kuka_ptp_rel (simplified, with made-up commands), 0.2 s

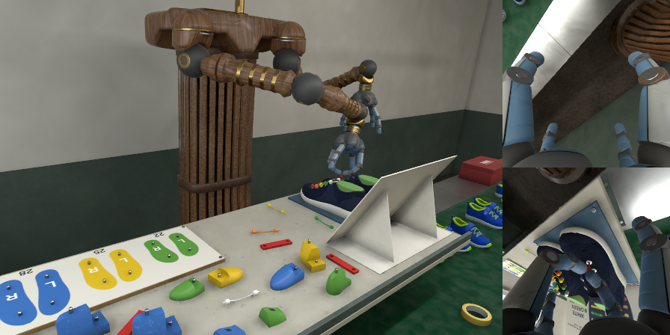R joints -24 83 -104 80 81 -105 92, 463 241 86, 20 -48 -86, 96 25 9, 5, tips 0 -12 163, 116 0 177, 0 12 163, -116 0 177. L joints -56 -66 102 135 80 -115 97, 267 605 220, 0 0 -100, 0 -100 0, 195, tips 0 110 179, 110 0 179, 0 -110 179, -110 0 179. Torso joints 494. Base. Camera 1336 -947 557, -74 60 -31, 62 79 4

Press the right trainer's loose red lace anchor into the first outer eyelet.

R: PTP_REL {A1 -1.59, A2 1.26, A3 -2.82, A4 -1.80, A5 2.37, A6 0.28, A7 1.03}
R: GRIP(0.0)
L: PTP_REL {A1 0.04, A2 0.11, A3 -0.21, A4 0.06, A5 -0.23, A6 0.05, A7 0.00}
SET_torso({t1 1.7})
